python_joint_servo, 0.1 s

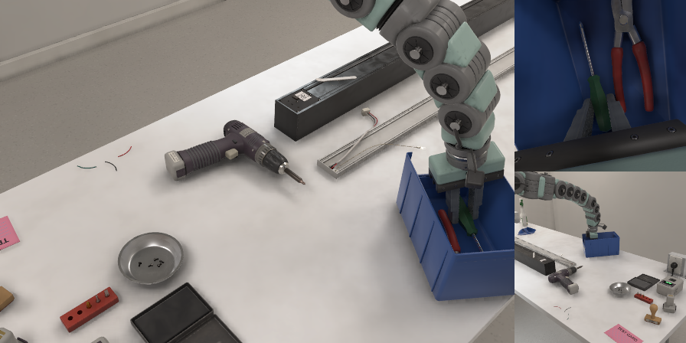R joints -11 25 -22 -4 0 -18 46, 512 505 26, -4 23 -97, 14 -96 -23, 25. Torso joints 365. Base. Camera 1203 145 747, -74 -2 -68, -4 100 1
arm.servo_j([-0.200, 0.444, -0.389, -0.068, -0.001, -0.319, 0.809])
arm.gripper.move(0.025)
torso.move(0.365)
base.move(0.000, 0.000, 0.000)

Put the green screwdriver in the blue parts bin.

arm.servo_j([-0.200, 0.443, -0.389, -0.069, -0.003, -0.315, 0.808])
arm.gripper.move(0.001)
